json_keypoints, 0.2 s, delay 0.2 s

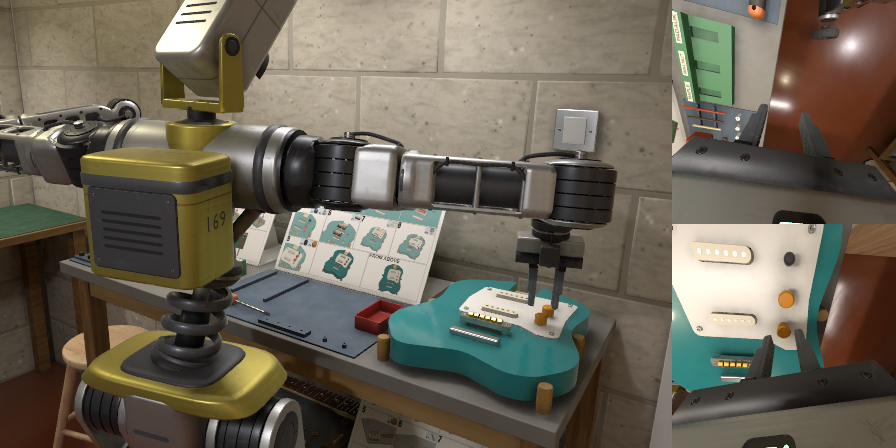R 365 -497 103, 0 0 -100, 5 -100 0, 30. L 306 373 202, 0 0 -100, -97 26 0, 44. Base. Camera -687 -487 503, 90 34 -26, 36 -93 1
{"right": {"points": [365.2, -497.2, 223.4, 364.0, -472.3, 103.4, 366.7, -522.0, 103.4]}, "left": {"points": [306.2, 372.4, 322.1, 274.9, 380.9, 202.1, 337.2, 364.3, 202.0]}, "base": [0.0, 0.0, 0.000]}

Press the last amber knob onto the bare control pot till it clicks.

{"right": {"points": [387.7, -475.6, 293.4, 384.1, -425.7, 173.5, 389.4, -525.4, 173.4]}, "left": {"points": [306.0, 372.9, 321.9, 274.7, 381.2, 201.9, 336.9, 364.5, 201.8]}}
